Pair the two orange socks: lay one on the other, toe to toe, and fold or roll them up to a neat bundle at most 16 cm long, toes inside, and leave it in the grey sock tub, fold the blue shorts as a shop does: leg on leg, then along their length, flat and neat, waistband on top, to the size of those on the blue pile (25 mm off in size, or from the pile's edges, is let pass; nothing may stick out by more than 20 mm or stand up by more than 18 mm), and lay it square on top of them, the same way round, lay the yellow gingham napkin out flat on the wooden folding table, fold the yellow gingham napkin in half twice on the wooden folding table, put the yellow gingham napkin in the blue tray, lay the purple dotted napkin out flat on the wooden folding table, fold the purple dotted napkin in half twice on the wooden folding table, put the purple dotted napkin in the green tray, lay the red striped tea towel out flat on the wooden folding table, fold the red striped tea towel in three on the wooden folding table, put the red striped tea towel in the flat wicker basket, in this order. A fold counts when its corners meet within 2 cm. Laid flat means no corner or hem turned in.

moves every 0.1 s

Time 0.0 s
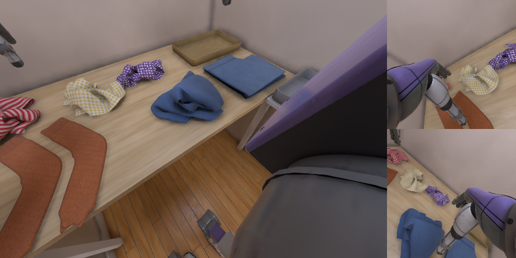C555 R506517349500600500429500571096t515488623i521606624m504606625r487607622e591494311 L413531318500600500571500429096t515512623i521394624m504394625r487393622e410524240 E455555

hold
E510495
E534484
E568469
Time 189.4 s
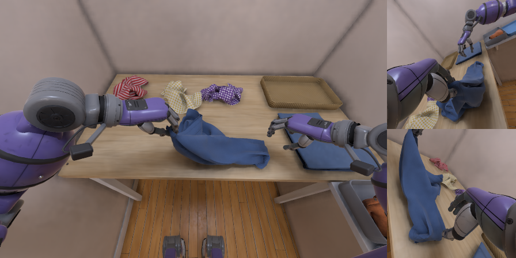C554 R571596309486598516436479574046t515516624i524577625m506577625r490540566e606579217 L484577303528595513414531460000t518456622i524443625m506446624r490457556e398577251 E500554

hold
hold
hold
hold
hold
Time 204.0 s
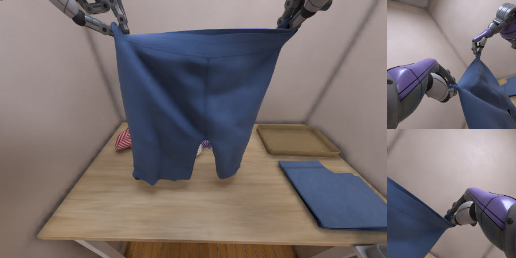C536 R544501329494579561492438578000t513543625i524552626m501552626r490543556e606528277 L464502329553579531432562460000t518455622i525442625m506444625r490457556e402545280 E500536

hold
hold
hold
hold
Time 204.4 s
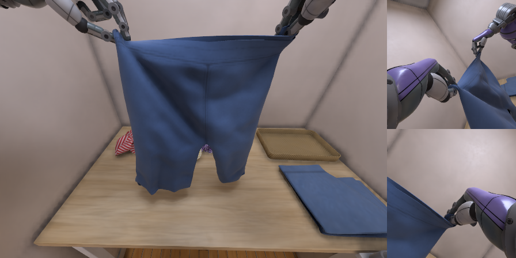C535 R544502329494579561492438578000t513543625i524552626m501552626r490543556e606529276 L464502329553579531432562460000t518455622i525442625m506444625r490457556e402546280 E500536

hold
hold
hold
hold
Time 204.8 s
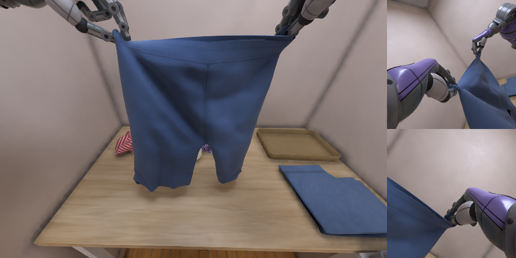C535 R544502329494579561492438578000t513543625i524552626m501552626r490543556e606529276 L464502329553579531432562460000t518455622i525442625m506444625r490457556e402546280 E500536

hold
hold
hold
hold
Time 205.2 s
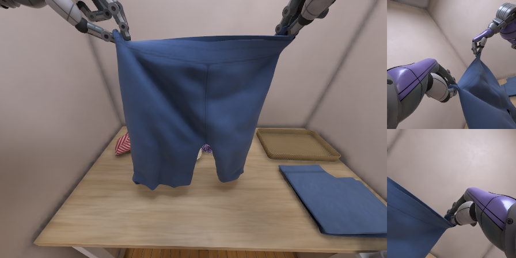C535 R544502329494579561492438578000t513543625i524552626m501552626r490543556e606529276 L464502329553579531432562460000t518455622i525442625m506444625r490457556e402546280 E500536

hold
hold
hold
hold
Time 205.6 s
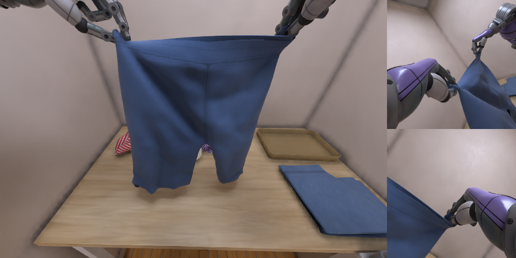C535 R544502329494579561492438578000t513543625i524552626m501552626r490543556e606529276 L464502329553579531432562460000t518455622i525442625m506444625r490457556e402546280 E500536

hold
hold
hold
hold
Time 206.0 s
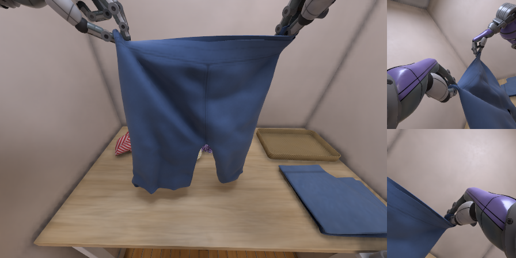C535 R544502329494579561492438578000t513543625i524552626m501552626r490543556e606529276 L464502329553579531432562460000t518455622i525442625m506444625r490457556e402546280 E500536

hold
hold
hold
hold
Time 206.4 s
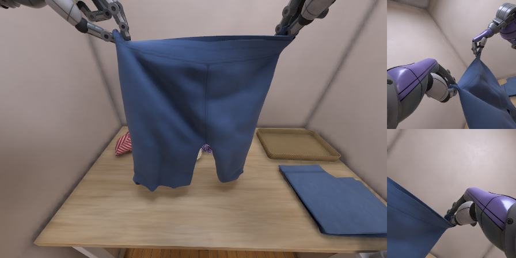C535 R544502329494579561492438578000t513543625i524552626m501552626r490543556e606529276 L464502329553579531432562460000t518455622i525442625m506444625r490457556e402546280 E500536

hold
hold
hold
hold
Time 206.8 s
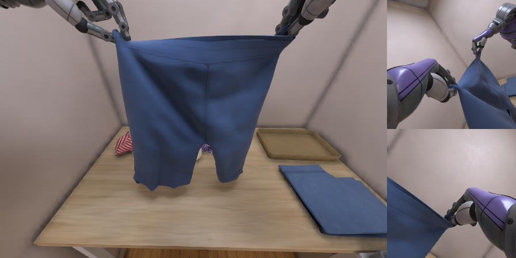C535 R544502329494579561492438578000t513543625i524552626m501552626r490543556e606529276 L464502329553579531432562460000t518455622i525442625m506444625r490457556e402546280 E500536

hold
hold
hold
hold
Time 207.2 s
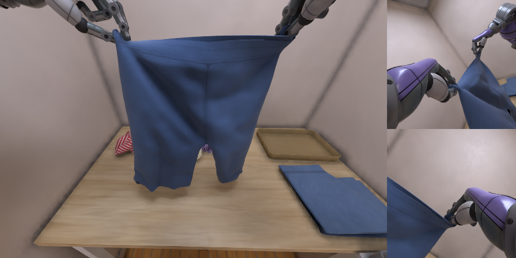C535 R544502329494579561492438578000t513543625i524552626m501552626r490543556e606529276 L464502329553579531432562460000t518455622i525442625m506444625r490457556e402546280 E500536

hold
hold
hold
hold
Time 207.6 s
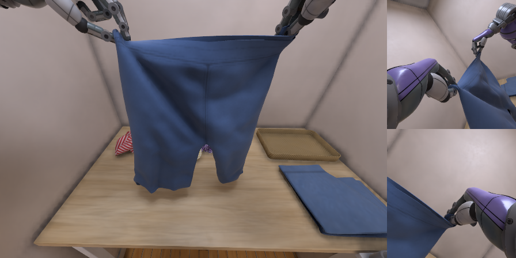C535 R544502329494579561492438578000t513543625i524552626m501552626r490543556e606529276 L464502329553579531432562460000t518455622i525442625m506444625r490457556e402546280 E500536

R500500500 L500500501
R498500500 L502500501
R498501501 L501500500
hold
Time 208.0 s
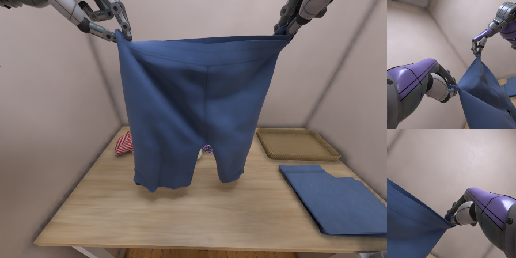C535 R543502329494579561492438578000t512543625i524552626m501552626r490543556e605528277 L465502329553579531432562460000t517455622i525442625m506445624r490457556e403545281 E500536

hold
hold
hold
hold
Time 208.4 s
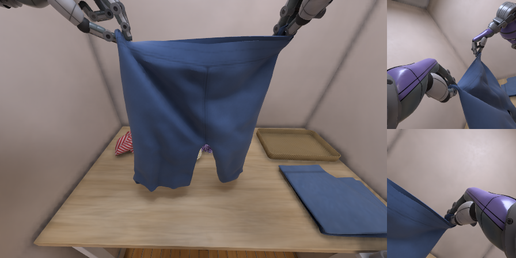C535 R543502329494579561492438578000t512543625i524552626m501552626r490543556e605529277 L465502329553579531432562460000t517455622i525442625m506445624r490457556e402546281 E500536

hold
hold
hold
Li497512496m499509496
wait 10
